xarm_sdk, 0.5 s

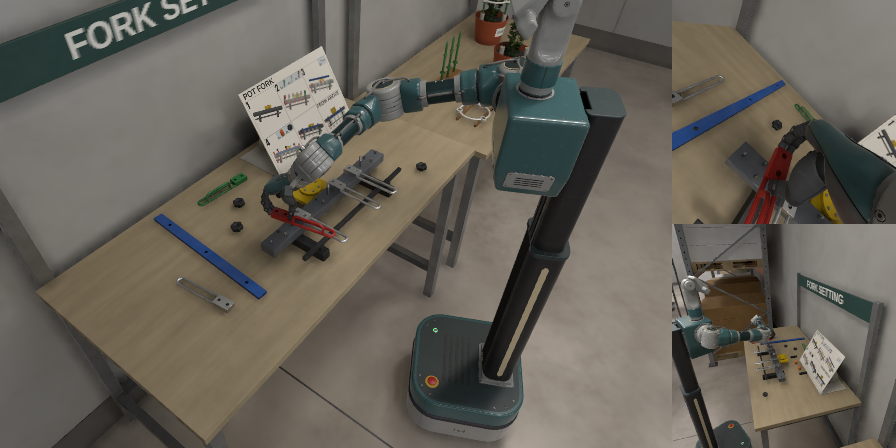R 629 108 141, -1 0 -100, 97 -26 -1, 43, tips 15 17 124, 23 76 125, 6 76 125, -10 43 56, -22 42 51. Base. Camera 290 1056 1074, 14 -70 -70, -98 -19 0
arm.set_servo_cartesian([629.1, 108.2, 141.2, -179.3, -0.1, 74.9])
arm.set_gripper_position(383)
arm.move_thumb(15.1, 17.3, 124.4)
arm.move_index(23.5, 75.6, 125.2)
arm.move_middle(5.9, 75.5, 125.1)
arm.move_ring(-10.0, 43.1, 55.8)
arm.move_little(-21.8, 41.9, 50.8)
base.move(0.0, 0.0, 0.0)

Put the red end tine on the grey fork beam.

arm.set_servo_cartesian([633.4, 110.5, 93.4, -180.0, -0.1, 64.7])
arm.set_gripper_position(251)
arm.move_thumb(20.1, 62.9, 106.3)
arm.move_index(21.7, 50.6, 118.2)
arm.move_middle(5.2, 51.6, 116.1)
arm.move_ring(-10.1, 43.4, 55.7)
arm.move_little(-21.1, 41.0, 51.6)
base.move(0.1, 0.0, 0.0)
